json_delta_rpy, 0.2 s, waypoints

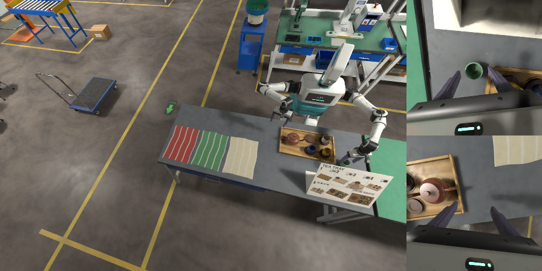R 428 -305 968, 0 0 -100, -29 -96 0, 100. L 609 258 872, 0 0 -100, 25 -97 0, 84. Base. Camera 1430 -566 2284, -48 -21 -85, -28 96 -8

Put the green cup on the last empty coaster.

{"right": {"position": {"x": -0.2, "y": 0.2, "z": -0.1}}, "left": {"position": {"x": 0.8, "y": 0.6, "z": -14.0}, "grip": 0.58}}
